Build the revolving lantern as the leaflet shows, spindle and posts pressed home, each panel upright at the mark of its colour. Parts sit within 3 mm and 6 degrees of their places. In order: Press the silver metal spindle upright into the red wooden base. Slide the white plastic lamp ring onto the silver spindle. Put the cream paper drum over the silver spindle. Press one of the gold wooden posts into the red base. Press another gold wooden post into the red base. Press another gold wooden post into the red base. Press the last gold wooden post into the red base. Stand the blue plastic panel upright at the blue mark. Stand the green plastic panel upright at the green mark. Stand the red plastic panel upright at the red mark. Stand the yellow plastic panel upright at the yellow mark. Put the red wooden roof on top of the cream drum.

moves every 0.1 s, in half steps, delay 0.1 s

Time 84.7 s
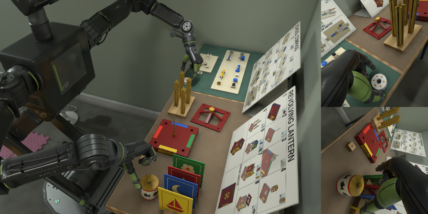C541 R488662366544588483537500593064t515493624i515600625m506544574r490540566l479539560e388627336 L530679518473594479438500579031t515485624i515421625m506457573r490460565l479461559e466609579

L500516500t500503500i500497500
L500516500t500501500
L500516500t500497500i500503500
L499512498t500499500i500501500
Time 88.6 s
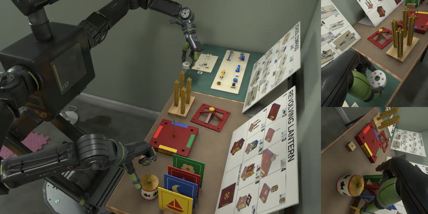C541 R488662366544588483537500593064t515493624i515600625m506544574r490540566l479539560e388627336 L529662517474594479437500578022t515479624i515430625m506456563r490458556l478458551e463607581

L487444501500498500500
L485444500501496502500
L487442499
L487442499500496500500
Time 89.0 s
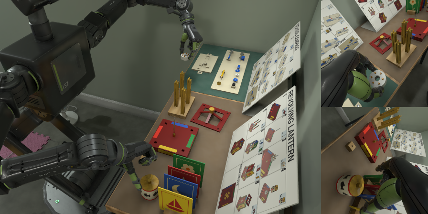C541 R488662366544588483537500593064t515493624i515600625m506544574r490540566l479539560e388627336 L527650517474594478435500576022t515479624i515430625m506456563r490458556l478458551e459605582

L485444500500496500500
L484448502500496500500
L486456501500496500500
L489464500
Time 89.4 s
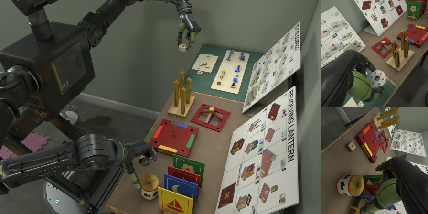C541 R488662366544588483537500593064t515493624i515600625m506544574r490540566l479539560e388627336 L524639518475594477433500574022t515479624i515430625m506456563r490458556l478458551e457603584

L491472499500498500500
L496480500
L496492500
hold
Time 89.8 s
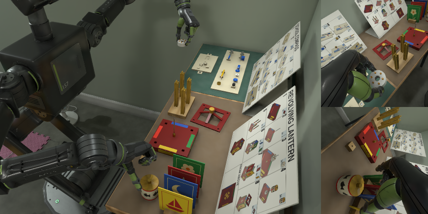C541 R488662366544588483537500593064t515493624i515600625m506544574r490540566l479539560e388627336 L523634517475594477432500573022t515479624i515430625m506456563r490458556l478458551e455602584

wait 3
L498498501
L497498503500498500500
L494498507500496500500
L492498507500496500500
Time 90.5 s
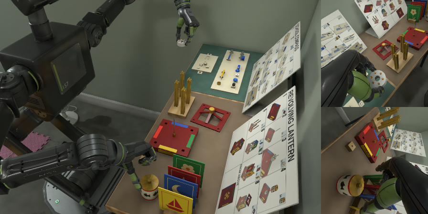C541 R488662366544588483537500593064t515493624i515600625m506544574r490540566l479539560e388627336 L523634518475594477432500573022t515479624i515430625m506456563r490458556l478458551e455603584

L490498508500494500500e490512508
L490498508500494500500e490514508
L488498509500494500500e489524511
L488500509500494500500e493528509
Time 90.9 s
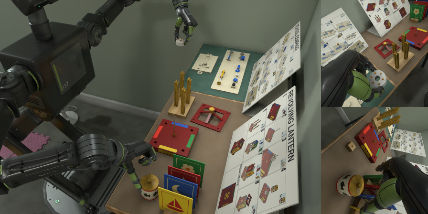C541 R488662366544588483537500593064t515493624i515600625m506544574r490540566l479539560e388627336 L521634520476594476429500570022t515479624i515430625m506456563r490458556l478458551e453606586

L488502507500492500500e493532509
L488502503500492500500
L489502500500494500500
L490502497e505536502
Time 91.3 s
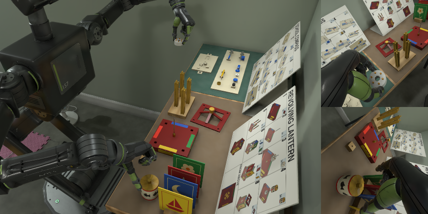C541 R488662366544588483537500593064t515493624i515600625m506544574r490540566l479539560e388627336 L519635521477594474425500566022t515479624i515430625m506456563r490458556l478458551e452613588

L491502495502498499500e501516502
L491500495502496499500e487482505
L489500487500494500500e486474503
L485498474500494500500e506510498
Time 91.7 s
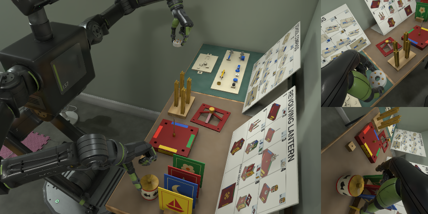C541 R488662366544588483537500593064t515493624i515600625m506544574r490540566l479539560e388626336 L518636520478594474423500564022t515479624i515430625m506456563r490458556l478458551e452617589

L487500467e527560492
Re499496498 L493496466498498501500e539566484
L495492465e541554479
L493488460e541534477
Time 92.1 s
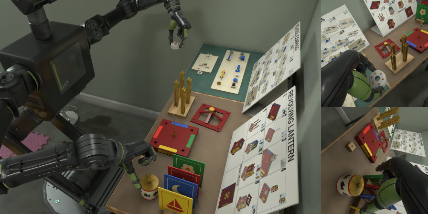C541 R488662366544588483537500593064t515493624i515600625m506544574r490540566l479539560e388626336 L515636514479594473421500561022t515479624i515430625m506456563r490458556l478458551e456624587

L490484454502500499500e545528471
L490480452e546520469
L491478450e545510467
L489474451e541504469
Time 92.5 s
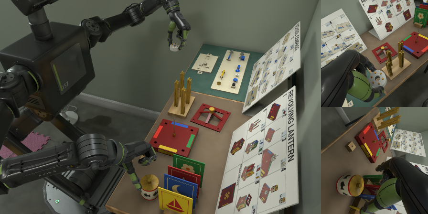C541 R488662366544588483537500593064t515493624i515600625m506544574r490540566l479539560e388626336 L514633505479594473421500561022t515479624i515430625m506456563r490458556l478458551e465630581

L490472452e541496467
L489472455e536496471
L488472459e532492472
L488472464497498499500e526486474
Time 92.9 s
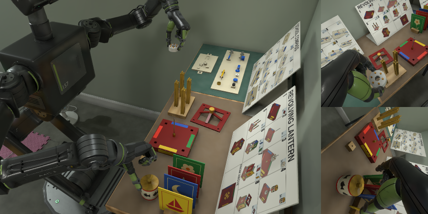C541 R488662366544588483537500593064t515493624i515600625m506544574r490540566l479539560e388626336 L512628494479594473421500561022t515479624i515430625m506456563r490458556l478458551e474630574

L490474470e522486478
L490478476500498500500e519488482
L491482482
L493486488
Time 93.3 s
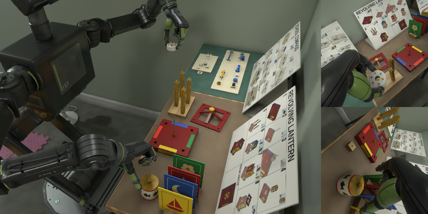C541 R488662365544588483537500593064t515493624i515600625m506544574r490540566l479539560e388627336 L510623487479594473420500560022t515479624i515430625m506456563r490458556l478458551e479627569

L495490493
L497496497
hold
L498498501
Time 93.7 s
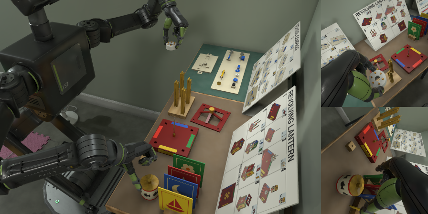C541 R488662365544588483537500593064t515493624i515600625m506544574r490540566l479539560e388627336 L510621485479594473420500560022t515479624i515430625m506456563r490458556l478458551e481627567

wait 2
L499500496
L499500487500498500500
L497502477
L494506470500498500500
